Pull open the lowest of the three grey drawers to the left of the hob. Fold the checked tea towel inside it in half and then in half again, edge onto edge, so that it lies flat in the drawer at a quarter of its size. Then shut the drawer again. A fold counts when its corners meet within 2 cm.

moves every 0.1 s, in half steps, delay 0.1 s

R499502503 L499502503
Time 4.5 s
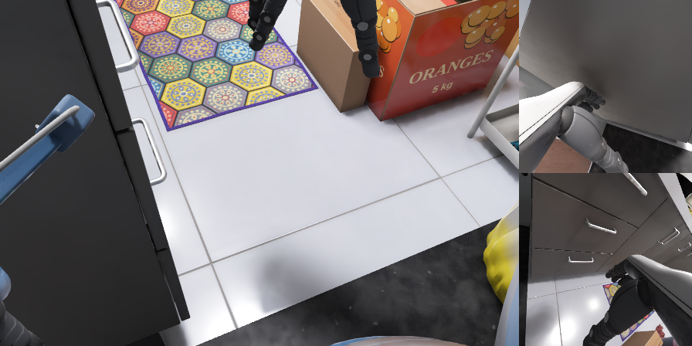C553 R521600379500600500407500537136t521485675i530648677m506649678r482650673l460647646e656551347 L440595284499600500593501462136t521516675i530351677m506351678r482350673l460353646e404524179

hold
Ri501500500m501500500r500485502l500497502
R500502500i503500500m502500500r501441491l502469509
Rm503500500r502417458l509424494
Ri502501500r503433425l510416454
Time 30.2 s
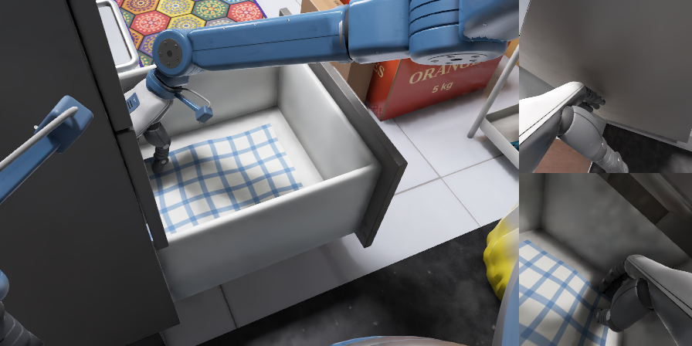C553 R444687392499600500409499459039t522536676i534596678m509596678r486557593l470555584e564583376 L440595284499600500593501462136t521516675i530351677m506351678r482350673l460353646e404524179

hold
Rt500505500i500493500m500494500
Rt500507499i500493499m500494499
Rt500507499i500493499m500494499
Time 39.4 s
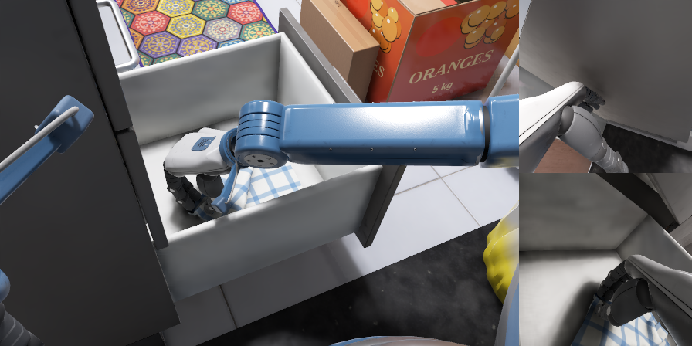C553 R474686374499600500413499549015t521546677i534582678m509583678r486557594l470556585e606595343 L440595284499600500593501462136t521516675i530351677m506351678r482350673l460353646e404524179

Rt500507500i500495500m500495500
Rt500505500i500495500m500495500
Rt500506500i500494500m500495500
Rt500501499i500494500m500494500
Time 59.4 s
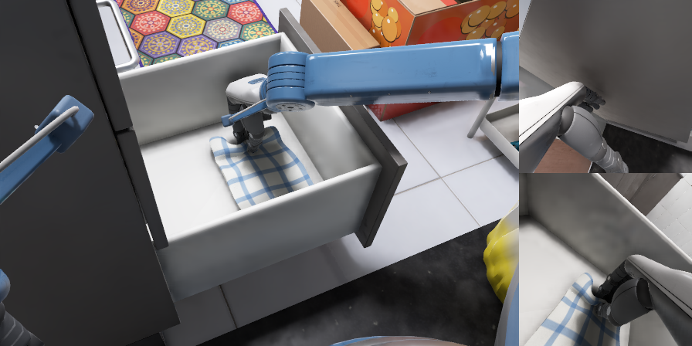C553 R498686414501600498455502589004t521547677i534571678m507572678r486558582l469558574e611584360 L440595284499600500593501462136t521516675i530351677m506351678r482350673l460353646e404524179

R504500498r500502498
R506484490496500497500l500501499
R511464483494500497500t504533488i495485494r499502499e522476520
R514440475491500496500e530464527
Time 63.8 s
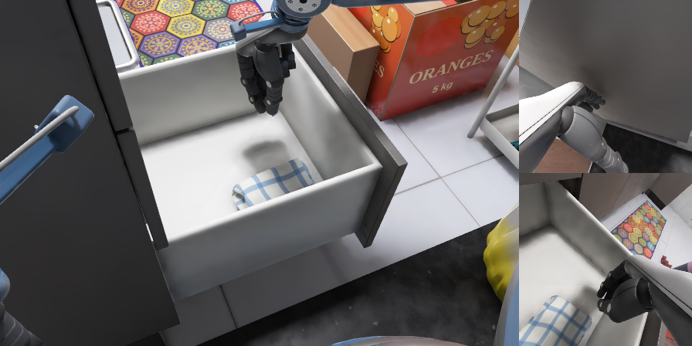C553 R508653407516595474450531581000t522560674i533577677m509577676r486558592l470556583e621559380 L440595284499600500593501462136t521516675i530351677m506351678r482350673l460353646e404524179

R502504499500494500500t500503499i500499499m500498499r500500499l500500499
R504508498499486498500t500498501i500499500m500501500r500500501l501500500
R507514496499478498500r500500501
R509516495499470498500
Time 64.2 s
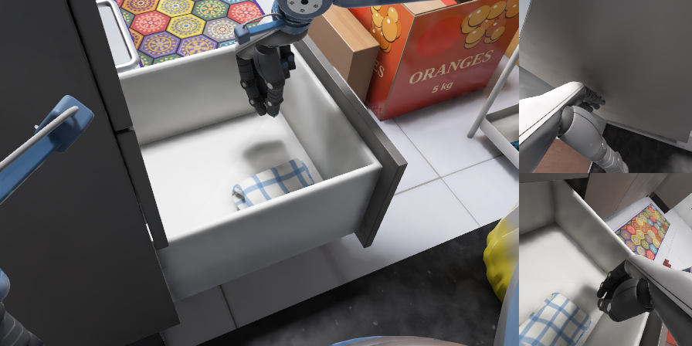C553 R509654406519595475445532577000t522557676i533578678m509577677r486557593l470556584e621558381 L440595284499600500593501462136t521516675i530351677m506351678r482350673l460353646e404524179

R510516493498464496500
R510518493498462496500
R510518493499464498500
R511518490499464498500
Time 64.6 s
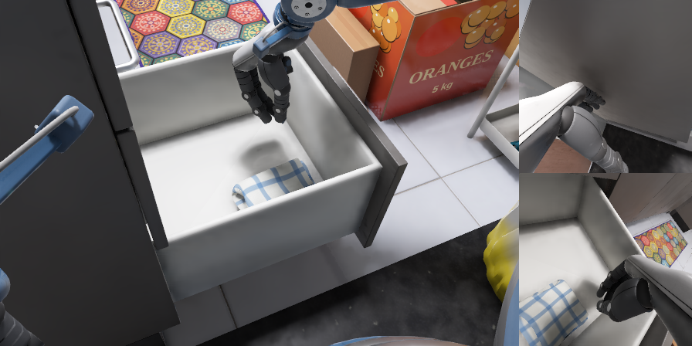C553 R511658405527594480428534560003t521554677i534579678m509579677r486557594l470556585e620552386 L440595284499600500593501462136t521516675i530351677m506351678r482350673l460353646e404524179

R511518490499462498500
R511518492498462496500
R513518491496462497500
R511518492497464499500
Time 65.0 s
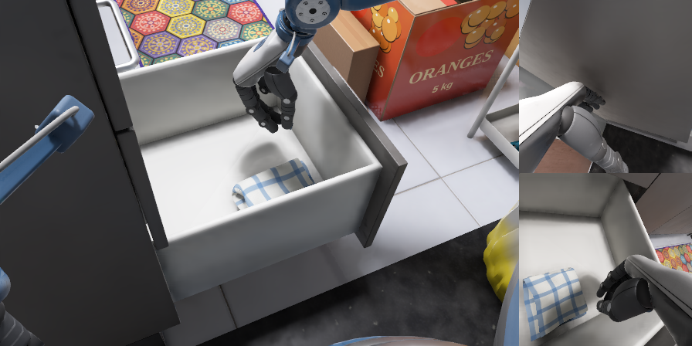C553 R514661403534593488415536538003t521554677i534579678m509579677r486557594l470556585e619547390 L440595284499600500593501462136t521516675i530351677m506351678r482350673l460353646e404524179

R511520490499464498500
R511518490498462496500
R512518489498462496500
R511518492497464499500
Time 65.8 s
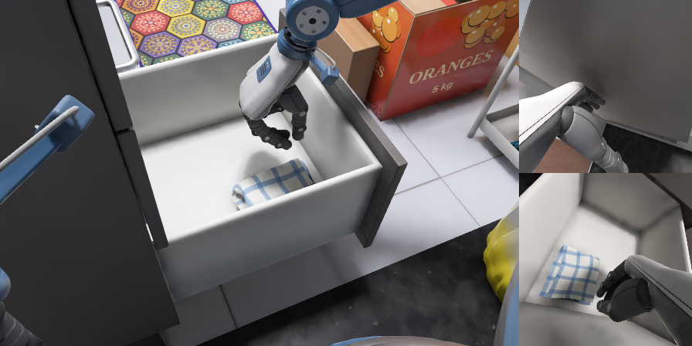C553 R519668400540591507410540487003t521554677i534579678m509579677r486557594l470556585e613541396 L440595284499600500593501462136t521516675i530351677m506351678r482350673l460353646e404524179

R513518491498468496500
R510514493497472499500
R507510496497482499500
R504506498499490498500
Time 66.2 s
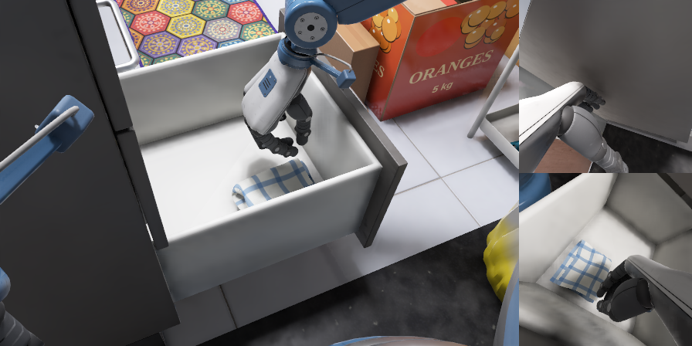C553 R521671399539591515415542468003t521554677i534579678m509579677r486557594l470556585e611541397 L440595284499600500593501462136t521516675i530351677m506351678r482350673l460353646e404524179

R502504499500494500500
hold
hold
hold
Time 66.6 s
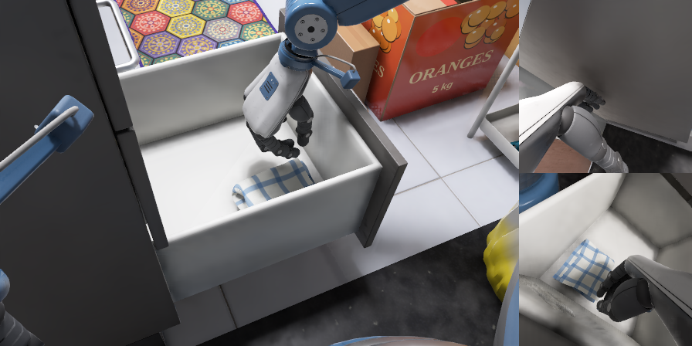C553 R522671398538591518417542463003t521554677i534579678m509579677r486557594l470556585e611541398 L440595284499600500593501462136t521516675i530351677m506351678r482350673l460353646e404524179

R509506482497500499500
R518508461496502497500
R530512437494502497500
R536516427494504497500
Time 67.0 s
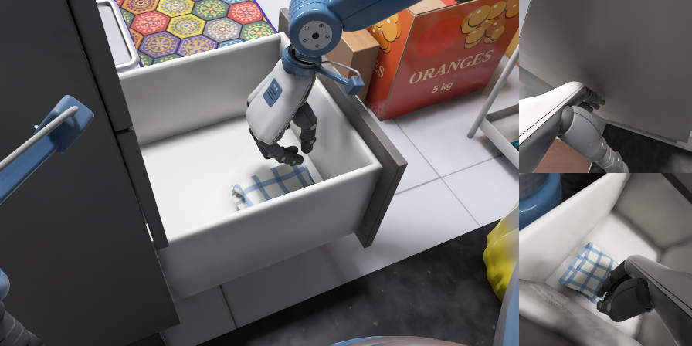C553 R524672393539591516417542463003t521554677i534579678m509579677r486557594l470556585e612541397 L440595284499600500593501462136t521516675i530351677m506351678r482350673l460353646e404524179

R534518430494504497500
R526520446495502498500
R516524467
R509528482497500499500
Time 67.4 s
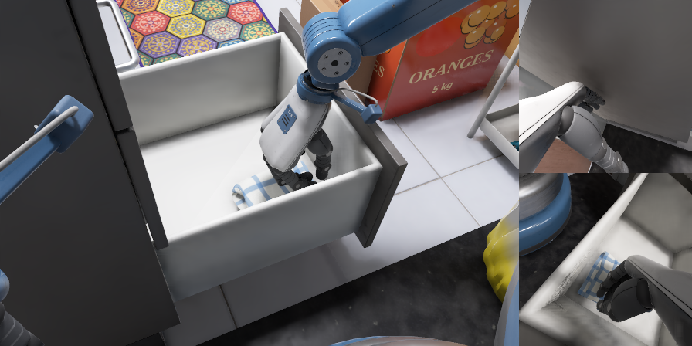C553 R531676380541590512417542463003t521554677i534579678m509579677r486557594l470556585e615541395 L440595284499600500593501462136t521516675i530351677m506351678r482350673l460353646e404524179

R502528495
R500526500
R502518499
R502508495
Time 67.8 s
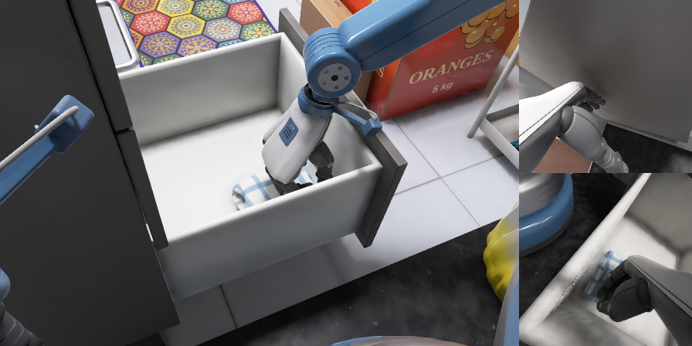C553 R532681378541590511417542463003t521554677i534579678m509579677r486557594l470556585e615546393 L440595284499600500593501462136t521516675i530351677m506351678r482350673l460353646e404524179

R503502494
R503502494
R503502494
R502502495
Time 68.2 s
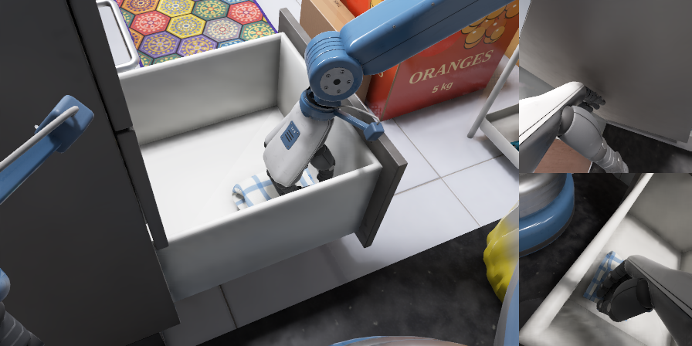C553 R532681377541590511417542463003t521554677i534579678m509579677r486557594l470556585e616546392 L440595284499600500593501462136t521516675i530351677m506351678r482350673l460353646e404524179

R503502496
hold
R500502500
hold
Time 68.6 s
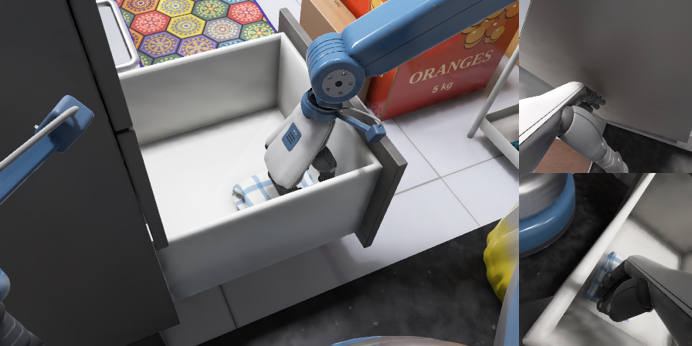C553 R533681376541590511417542463003t521554677i534579678m509579677r486557594l470556585e616546392 L440595284499600500593501462136t521516675i530351677m506351678r482350673l460353646e404524179

hold
hold
R500504500
R500506500
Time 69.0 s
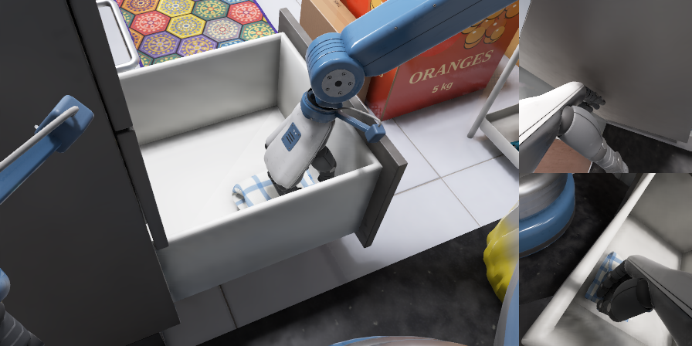C553 R533681376541590511417542463003t521554677i534579678m509579677r486557594l470556585e616546392 L440595284499600500593501462136t521516675i530351677m506351678r482350673l460353646e404524179

R501506497
R502504495
R503502494
R503502494i500501500m500501501
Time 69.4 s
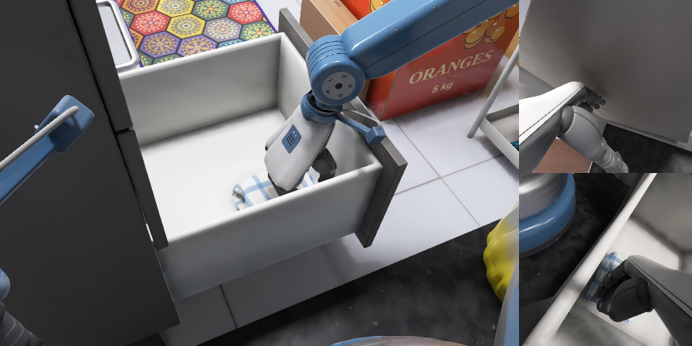C553 R533682375541590511417542463003t521554677i534578678m509579677r486557594l470556585e616547392 L440595284499600500593501462136t521516675i530351677m506351678r482350673l460353646e404524179

hold
hold
hold
R499484503
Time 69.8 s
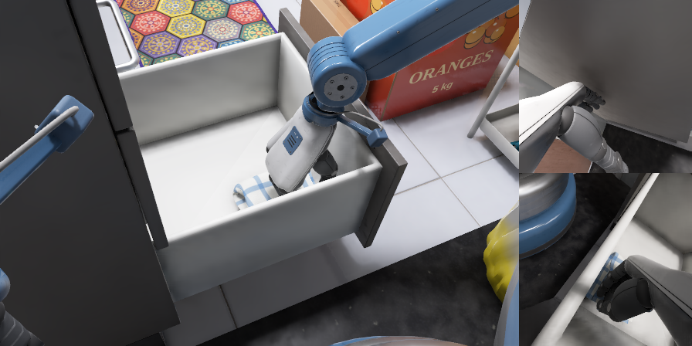C553 R533682375541590511417542463004t521554677i534579678m509579678r486557594l470556585e616547392 L440595284499600500593501462136t521516675i530351677m506351678r482350673l460353646e404524179

R497466506
R487466527
R479480551503500501500
R467494578503498501500
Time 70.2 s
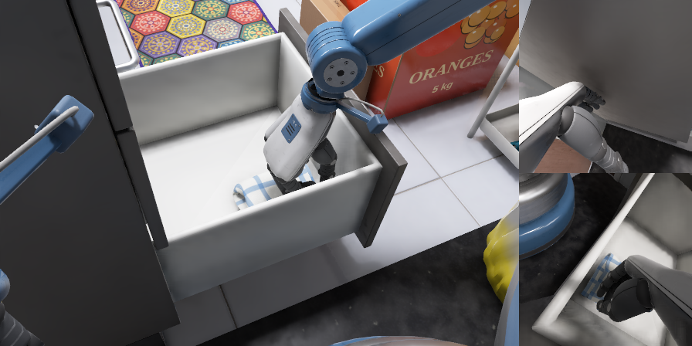C553 R531676378541591512417542463004t521554677i534579678m509579678r486557594l470556585e616542394 L440595284499600500593501462136t521516675i530351677m506351678r482350673l460353646e404524179

R460500596505498502500
R458502601505498502500
R461504593505498502500
R469514570504498503500
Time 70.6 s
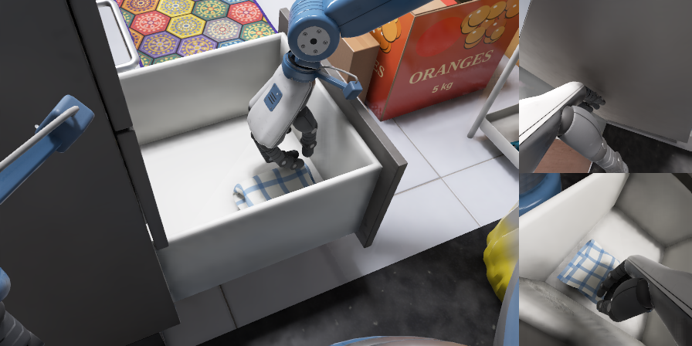C553 R525676395540590515417543463004t521554677i534579678m509579678r486557594l470556585e611543396 L440595284499600500593501462136t521516675i530351677m506351678r482350673l460353646e404524179

R480530544504498503500
R492538520
R497536506
R500524500
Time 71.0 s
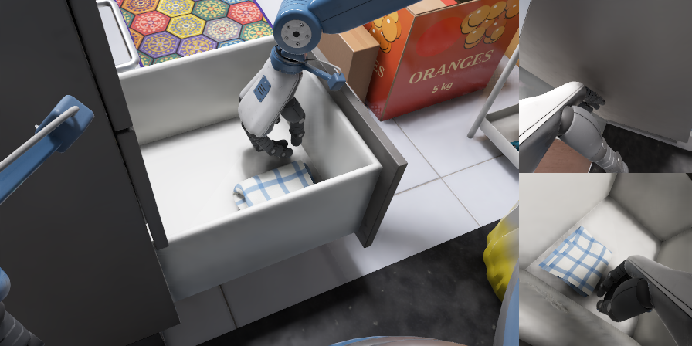C553 R520681406539591517417542463004t521554677i534579678m509579678r486557594l470556585e606549395 L440595284499600500593501462136t521516675i530351677m506351678r482350673l460353646e404524179

hold
hold
hold
R503502494
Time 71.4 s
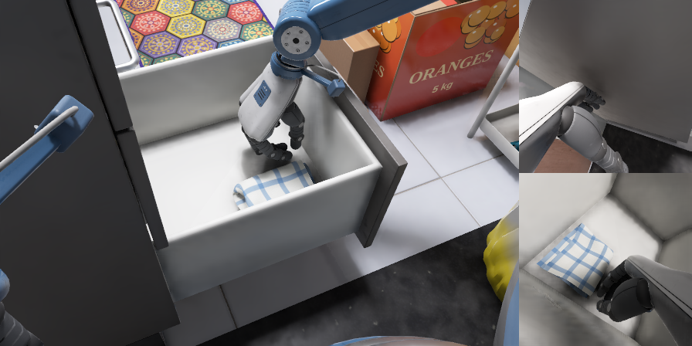C553 R520683406539591517417542463004t521554677i534579678m509579678r486557594l470556585e606552394 L440595284499600500593501462136t521516675i530351677m506351678r482350673l460353646e404524179

R505502488
R507502487
R506500490
R506498490
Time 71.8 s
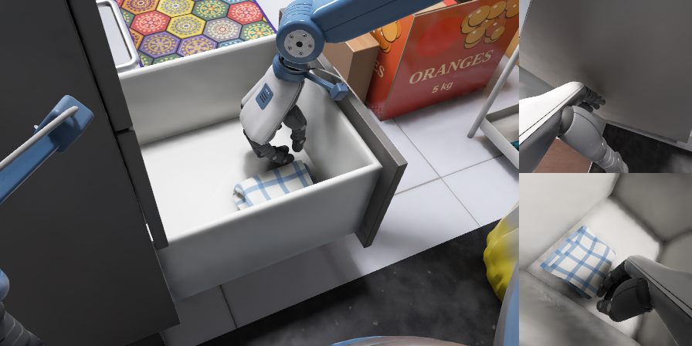C553 R521683404539591518417542463004t521554677i534579678m509579678r486557594l470556585e607551394 L440595284499600500593501462136t521516675i530351677m506351678r482350673l460353646e404524179

R503496489
R503498489
R504498491
hold
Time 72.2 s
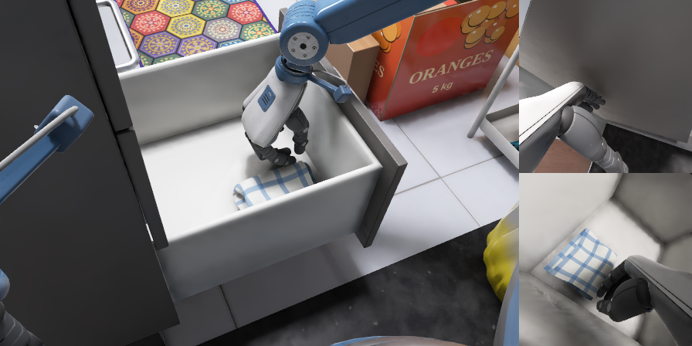C553 R522682401538591518417542463004t521554677i534579678m509579678r486557594l470556585e608550394 L440595284499600500593501462136t521516675i530351677m506351678r482350673l460353646e404524179

R502500499
R500502500
hold
hold
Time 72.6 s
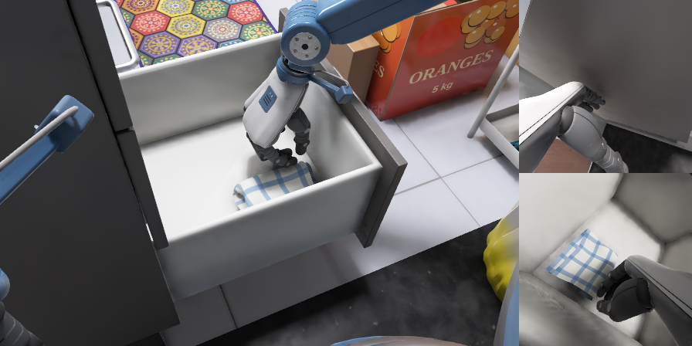C553 R522682401539591517417542463004t521554677i534579678m509579678r486557594l470556585e608549394 L440595284499600500593501462136t521516675i530351677m506351678r482350673l460353646e404524179

hold
R503500496
R504500491
R505498488
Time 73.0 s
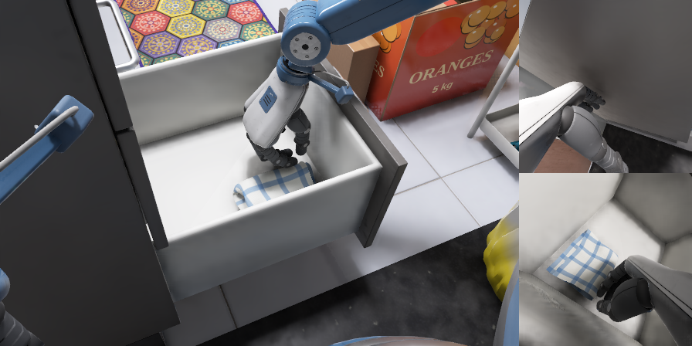C553 R522681400539591517417542463004t521554677i534579678m509579678r486557594l470556585e608549394 L440595284499600500593501462136t521516675i530351677m506351678r482350673l460353646e404524179

R504500491
R504500491
R504502491
hold
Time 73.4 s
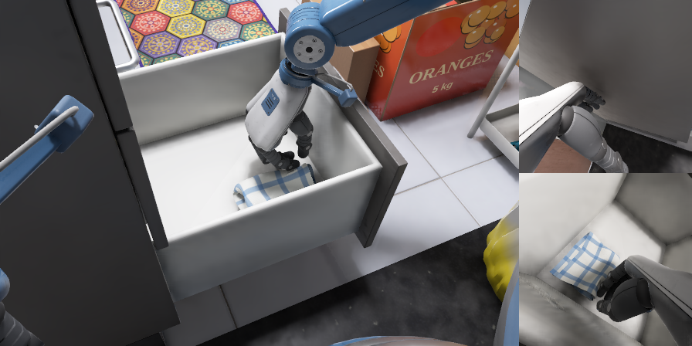C553 R523681398539591517417542463004t521554677i534579678m509579678r486557594l470556585e609548395 L440595284499600500593501462136t521516675i530351677m506351678r482350673l460353646e404524179

hold
hold
R494504514
R486502525
